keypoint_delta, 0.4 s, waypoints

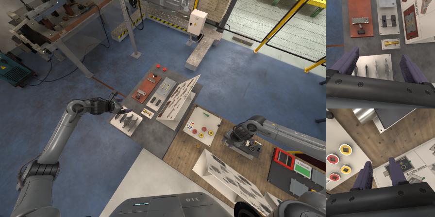R 443 792 53, 6 98 -19, 60 -19 -78, 39. L -257 682 290, 38 84 40, 69 3 -72, 94. Camera 932, 0 93 36, 100 0 0

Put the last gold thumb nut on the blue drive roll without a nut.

R437516504488497468521497507 L500500500
